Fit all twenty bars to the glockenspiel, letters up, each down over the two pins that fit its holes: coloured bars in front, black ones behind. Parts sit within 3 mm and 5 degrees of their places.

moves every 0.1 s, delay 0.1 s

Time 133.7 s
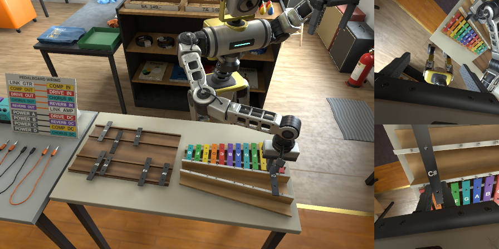C545 R578692379500600500401500514022e515638415 L606585436500600500406500466110e636564492

R511513497
R503510498
hold
hold
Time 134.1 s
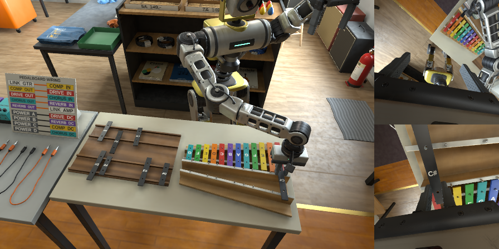C545 R584697378500600500401500514022e524639418 L606585436500600500406500466110e636564492

hold
hold
R500501499500501501500
R501503499
R501504500500501500500
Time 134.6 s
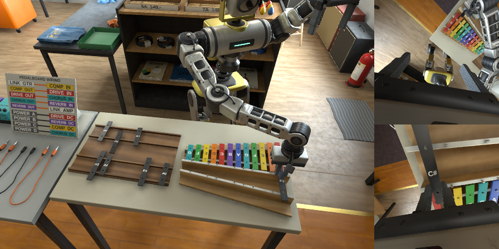C545 R584698377500600500401500514022e525639418 L606585436500600500406500466110e636564492

R500505500
R499506499
R500506500
R501505500
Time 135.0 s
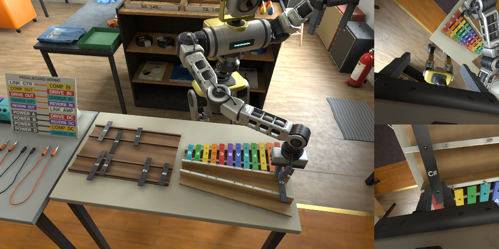C545 R584700377500600500401500515022e525640419 L606585436500600500406500466110e636564492

R501504500
hold
hold
hold
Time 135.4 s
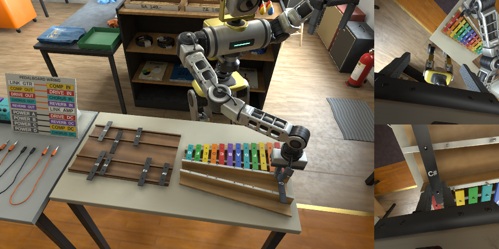C545 R585701377500600500401500515022e526640419 L606585436500600500406500466110e636564492

R500500500
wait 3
R500500500500500500515
R500500500500500500507
hold
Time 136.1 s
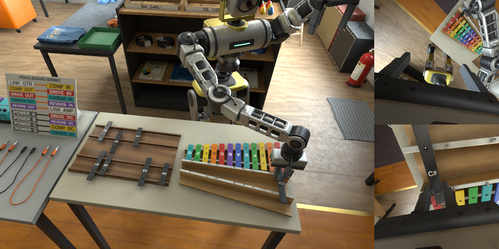C545 R585701377500600500401500515037e526640419 L606585436500600500406500466110e636564492

hold
R500497500
R500490500
R495484501
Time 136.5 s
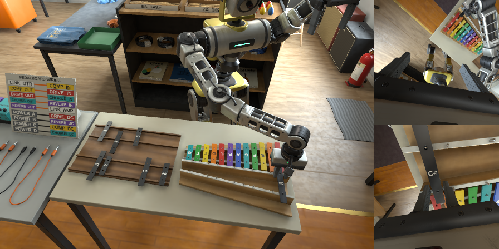C545 R585700377500600500401500515029e526640419 L606585436500600500406500466110e636564492

R485482502
R471483503
R458487505
R449493507501500500505
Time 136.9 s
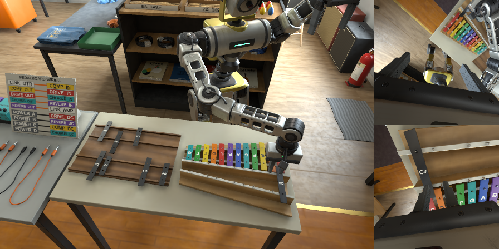C545 R576693378500600499401500515029e516638415 L606585436500600500406500466110e636564492

R445499507
R443501507501500500496
R442502507
R442502507
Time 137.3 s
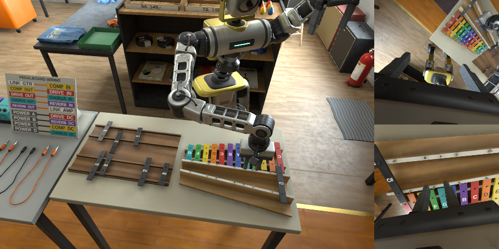C545 R553692381501600499401501515030e491640413 L606585436500600500406500466110e636564492

R442502508
R443501508
R444501508
R445500507
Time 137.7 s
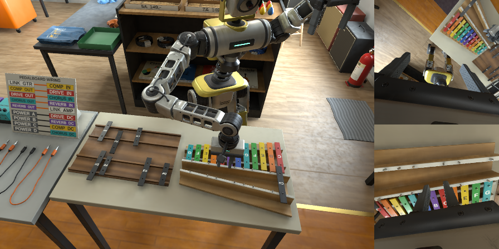C545 R528692384501600500401501515030e468640419 L606585436500600500406500466110e636564492

R445500507
R444501507
R444501508
R445500508
